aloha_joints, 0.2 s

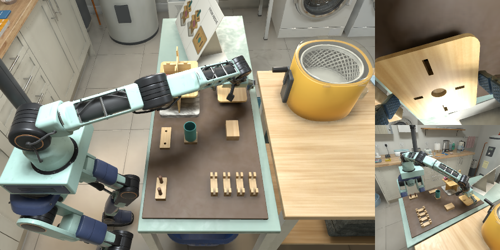R joints -8 76 45 50 -19 50 -62, 639 427 39, 0 51 -86, -100 0 0, 138. Torso joints 329. Base. Camera 515 -478 953, -6 61 -79, 100 3 -5
[-0.138, 1.328, 0.786, 0.869, -0.324, 0.870, -1.082, 1.00, 0.329, 0.000, 0.000, 0.000]

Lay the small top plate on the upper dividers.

[-0.138, 1.328, 0.786, 0.869, -0.324, 0.870, -1.082, 0.71, 0.329, 0.000, 0.000, 0.000]
